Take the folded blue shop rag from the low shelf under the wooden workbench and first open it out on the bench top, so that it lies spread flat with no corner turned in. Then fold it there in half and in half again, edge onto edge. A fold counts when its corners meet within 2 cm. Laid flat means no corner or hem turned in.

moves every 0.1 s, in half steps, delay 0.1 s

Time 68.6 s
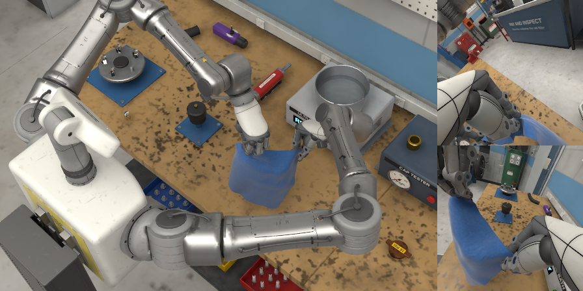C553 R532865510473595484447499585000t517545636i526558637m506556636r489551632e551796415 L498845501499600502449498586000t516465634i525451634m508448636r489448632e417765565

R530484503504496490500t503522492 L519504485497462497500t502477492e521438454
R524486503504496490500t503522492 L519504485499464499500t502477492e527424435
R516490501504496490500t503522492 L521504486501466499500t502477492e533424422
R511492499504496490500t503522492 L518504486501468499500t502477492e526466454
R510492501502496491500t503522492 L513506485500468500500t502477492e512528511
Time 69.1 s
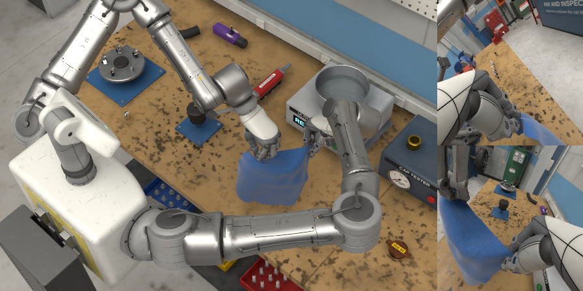C553 R539862511482597487444501583000t517545636i526558637m506556636r489551632e550795415 L505847497499600500424499565000t516465634i525451634m508448636r489448632e423746550

R509494505502496491500t503522492 L515510489500468500500t502477492
R510494507502496491500t503522492 L521510492500464497500t502477492
R511492502504496490500t503522492 L525506488500462497500t502477492
R513490498504496490500t503522492 L525506482500462497500t502477492
R514490497504496490500t503522492 L522508479500462497500t502477492
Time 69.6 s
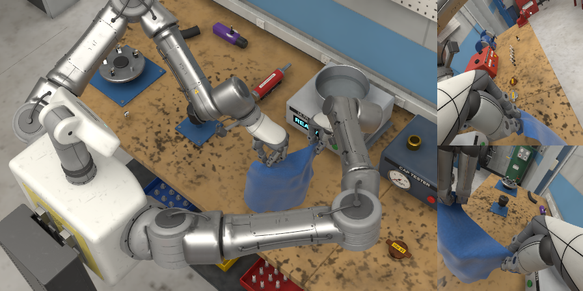C553 R543861512490599489441503580000t517545636i526558637m506556636r489551632e550793415 L511849494499600500407499537000t516465634i525451634m508448636r489448632e426759556

R515492498504496490500t503522492 L522510482501462499500t502477492
R514492502504496490500t503522492 L521508486500462500500t502477492e534522477
R513492504502496491500t503522492 L521508486500464500500t502477492e536518473
R511492502502496491500t503522492 L523508486501464499500t502477492e537516469
R511492502504494490500t503522492 L522510485501462499500t502477492e538514464
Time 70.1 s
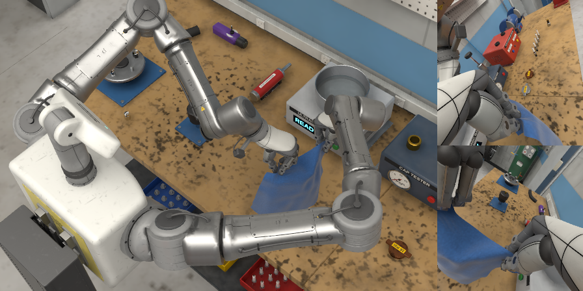C553 R549859512499600492438506578000t517545636i526558637m506556636r489551632e550792414 L518852489499600500400499503000t516464634i525451634m508448636r489448632e435767552

R513492501504494490500t503522492 L520508484501462499500t502477492e538514461
R513492501504496490500t503522492 L522508485501464499500t502477492e538514459
R513494501504496490500t503522492 L522508485500464500500t502477492e538512456
R514494502504496490500t503522492 L522508485500462500500t502477492e538514453
R511492502502496491500t503522492 L521506486501464499500t502477492e533514455
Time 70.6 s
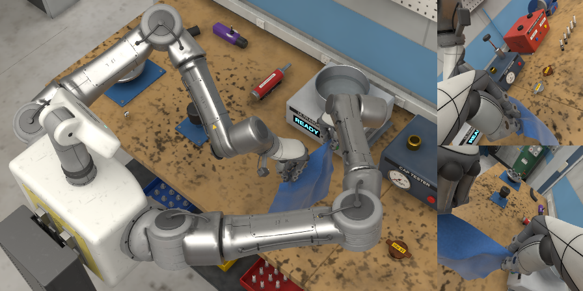C553 R554858513508600496435509576000t517545636i526558637m506556636r489551632e550791414 L525855485499600500405499468000t516464634i525451634m508448636r489448632e445770541

R509494502504498493500t503522492 L515506489501472499500t502477492e527512462
R504494501503498494500t503522492 L510502492501482499500t502477492e519506471
Rt503522492 L501500496501490499500t502477492
Rt503522492 Lt502477492
Rt503522492 Lt502477492
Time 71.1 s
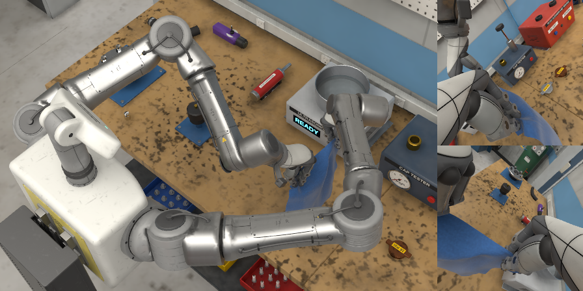C553 R556857513513599498434510574000t517545636i526558637m506556636r489551632e550791414 L529856483500600501413500450000t516464634i525451634m508448636r489448632e450771532

Rt503522492 L497498500t502477492
Rt503522492 Lt502477492
Rt503522492 Lt502477492
Rt503522492 Lt502477492
Rt503522492 Lt502477492
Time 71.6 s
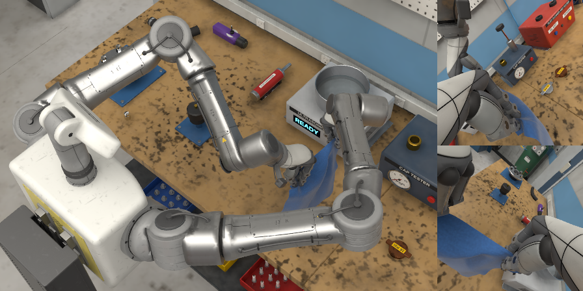C553 R556857513513599498434510574000t517545636i526558637m506556636r489551632e550791414 L529856483500600501413500450000t516464634i525451634m508448636r489448632e450771532

Rt503522492 Lt502477492
Rt503522492 Lt502477492
Rt503522492 Lt502477492
Rt503522492 Lt502477492
Rt503522492 Lt502477492
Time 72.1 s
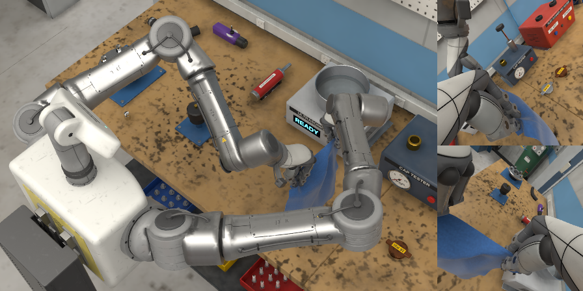C553 R556857513513599498434510574000t517545636i526558637m506556636r489551632e550791414 L529856483500600501413500450000t516464634i525451634m508448636r489448632e450771532

Rt503522492 Lt502477492
Rt503522492 Lt502477492
Rt503522492 Lt502477492
Rt503522492 Lt502477492
Rt503522492 Lt502477492
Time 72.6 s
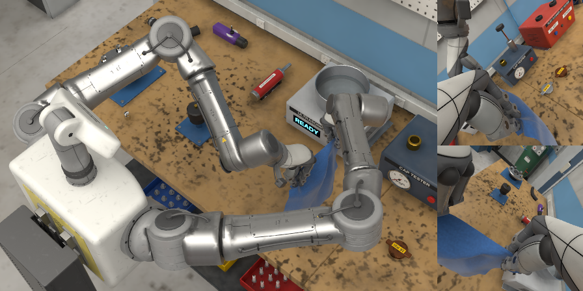C553 R556857513513599498434510574000t517545636i526558637m506556636r489551632e550791414 L529856483500600501413500450000t516464634i525450634m508448636r489448632e450771532

Rt503522492 Lt502477492
Rt503522492 Lt502477492
Rt503522492 Lt502477492
Rt503522492 Lt502477492
Rt503522492 Lt502477492
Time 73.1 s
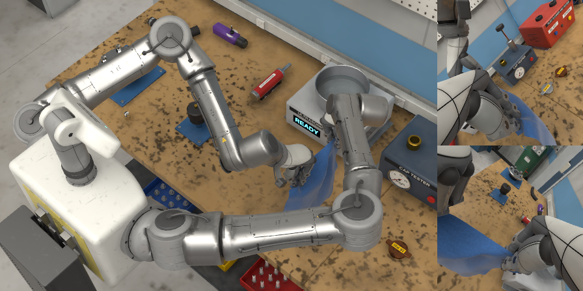C553 R556857513513599498434510574000t517545636i526558637m506556636r489551632e550791414 L529856483500600501413500450000t516464634i525450634m508448636r489448632e450771532

Rt503522492 Lt502477492
Rt503522492 Lt502477492
Rt503522492 Lt502477492
Rt503522492 Lt502477492
Rt503522492 Lt502477492
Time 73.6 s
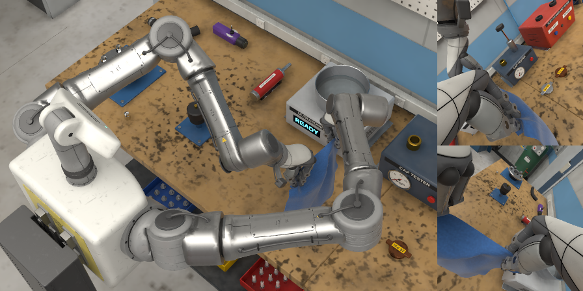C553 R556857513513599498434510574000t517545636i526558637m506556636r489551632e550791414 L529856483500600501413500450000t516464634i525450634m508448636r489448632e450771532

Rt503522492 Lt502477492
Rt503522492 Lt502477492
Rt503522492 Lt502477492
Rt503522492 Lt502477492
Rt503522492 Lt502477492
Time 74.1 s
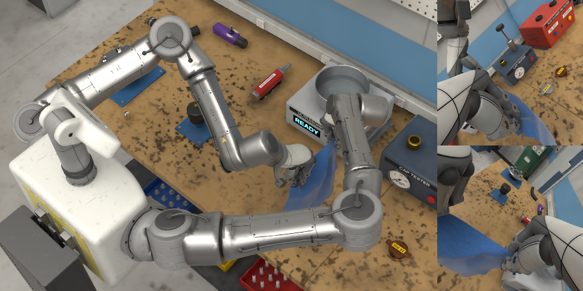C553 R556857513513599498434510574000t517545636i526558637m506556636r489551632e550791414 L529856483500600501413500450000t516464634i525450634m508448636r489448632e450771532

Rt503522492 Lt502477492
Rt503522492 Lt502477492
Rt503522492 Lt502477492
Rt503522492 Lt502477492
Rt503522492 Lt502477492
Rt503522492 Lt502477492
